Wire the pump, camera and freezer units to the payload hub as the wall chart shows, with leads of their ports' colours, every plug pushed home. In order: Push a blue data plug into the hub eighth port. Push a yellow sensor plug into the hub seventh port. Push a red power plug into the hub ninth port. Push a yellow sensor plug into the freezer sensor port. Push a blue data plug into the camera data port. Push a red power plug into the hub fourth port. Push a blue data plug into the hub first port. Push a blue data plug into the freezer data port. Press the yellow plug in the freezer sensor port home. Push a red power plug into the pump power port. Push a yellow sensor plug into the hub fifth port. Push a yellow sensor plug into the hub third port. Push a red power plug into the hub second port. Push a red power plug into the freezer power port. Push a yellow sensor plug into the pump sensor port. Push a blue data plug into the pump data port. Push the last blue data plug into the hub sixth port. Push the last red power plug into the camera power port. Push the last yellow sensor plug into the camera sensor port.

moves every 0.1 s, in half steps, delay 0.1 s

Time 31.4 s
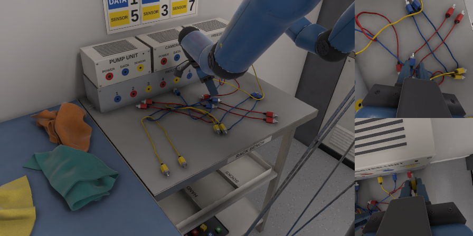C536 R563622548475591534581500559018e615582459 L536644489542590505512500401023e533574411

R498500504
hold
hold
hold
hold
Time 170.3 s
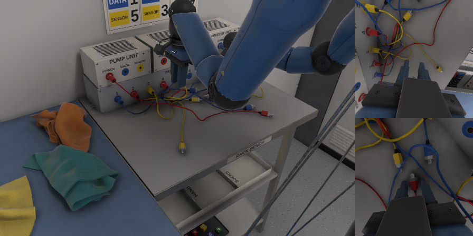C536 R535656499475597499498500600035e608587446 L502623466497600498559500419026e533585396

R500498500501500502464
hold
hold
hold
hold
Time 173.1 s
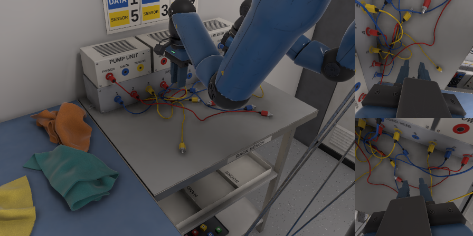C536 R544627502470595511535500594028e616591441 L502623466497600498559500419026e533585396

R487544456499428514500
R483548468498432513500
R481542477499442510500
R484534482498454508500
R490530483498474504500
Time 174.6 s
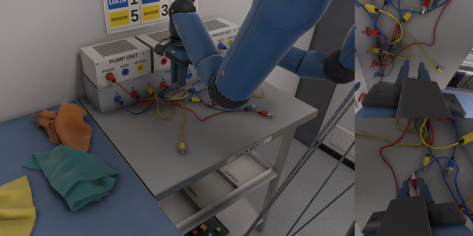C536 R536649487458589483462501593028e616591440 L502623466497600498559500419026e533585396

R500524500500502500500
R500516500
R500510500500500500472
R500506500
hold
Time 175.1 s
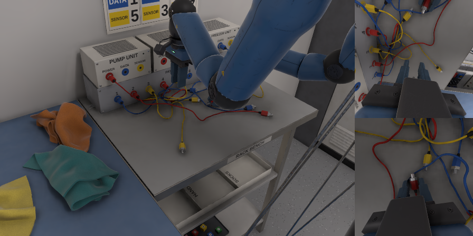C536 R535655487458589483464500593028e616591440 L502623466497600498559500419026e533585396

R500500500
hold
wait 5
R501500497
hold
hold
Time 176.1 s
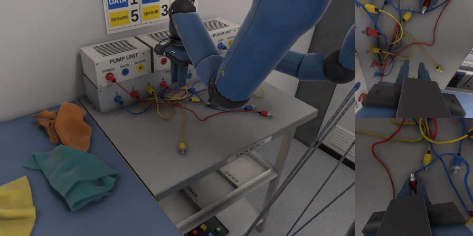C536 R535655487458589483464500593018e616591440 L502623466497600498559500419026e533585396

hold
R504474502
R509448506502506499500
R516430518501530497500
R522420531500556496500
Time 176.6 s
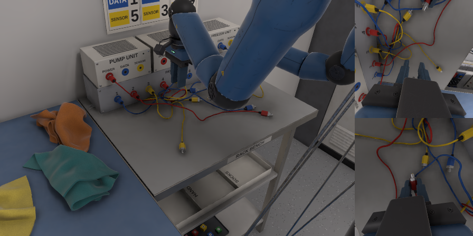C536 R537648488458589486469500595018e617591439 L502623466497600498559500419026e533585396

R525420544500570496500
R525424553499576494500
R524432562499580494500
R519440573499580494500
R509458584499578494500
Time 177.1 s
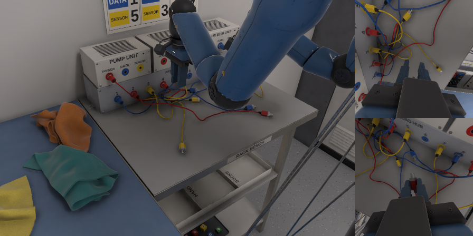C536 R543627502462592515537501593018e620592437 L502623466497600498559500419026e533585396

R499474590497574495500
R492486587498558497500
R489492577499540498500
R482498563499522498500
R476502548
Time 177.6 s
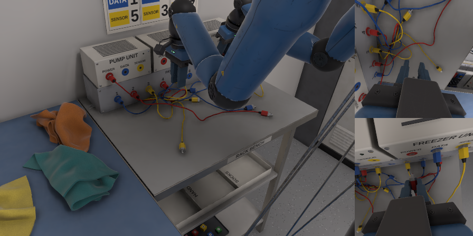C536 R542622523477593529579500562018e609586449 L502623466497600498559500419026e533585396

R478502533
R487502520
R494500509
R497498502
hold
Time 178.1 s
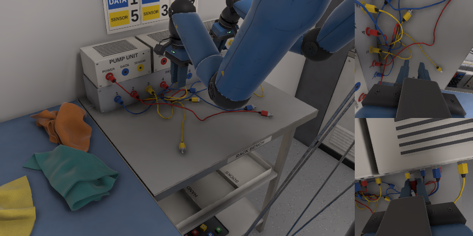C536 R538622532479593529581500559018e603582456 L502623466497600498559500419026e533585396

hold
R498500504
R495502510
R494500513
R493500511
R490498514501500502500
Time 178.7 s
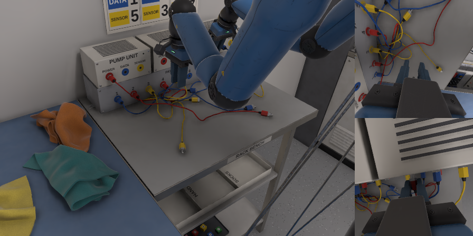C536 R537623534479593529581500559018e602581458 L502623466497600498559500419026e533585396

R487500517504500502500
R481498523
R479496527504500502500
R481498526
hold
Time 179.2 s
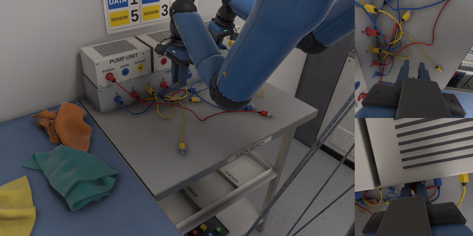C536 R535622536479593529581500559018e600578461 L503623466497600498558500419026e533585396

R493498511504500502500
R499500503501500502500
R500500500
hold
hold
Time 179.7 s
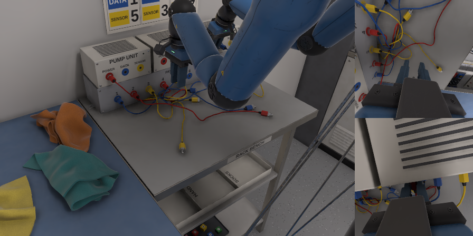C536 R535622536479593529581500559018e600579460 L502623466497600498559500419026e533585396

R502498499500500500500
hold
hold
hold
R502498499500500500511
